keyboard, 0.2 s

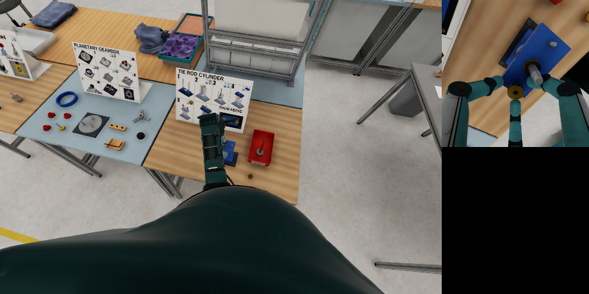R -27 762 472, 0 100 0, -16 0 -99, 42, tips 0 -29 152, 25 15 152, -25 15 153. Base. Camera 1720, 0 87 50, 100 0 0

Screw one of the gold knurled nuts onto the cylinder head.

> f1 s1
